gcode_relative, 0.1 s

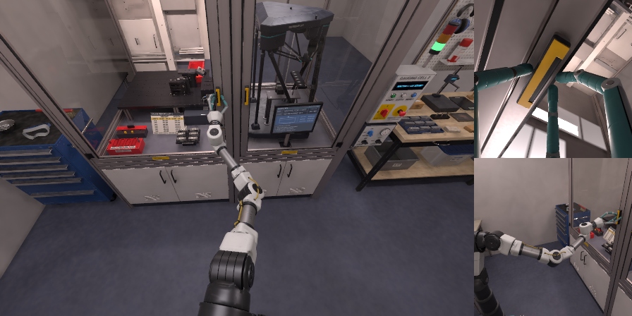R 295 -1101 633, 23 -96 17, 97 23 -1, 28, tips 0 -38 200, 10 5 200, -10 5 200. Base. Head -80 49. Camera -14 -92 1293, 11 -64 -76, -99 -17 0

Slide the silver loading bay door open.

G91 G1 X0.0 Y0.0 Z0.0 A0.0 B0.0 C0.0 S20.5
M100 (index) -1.6 -0.9 0.0
M100 (middle) 1.6 -0.9 0.0
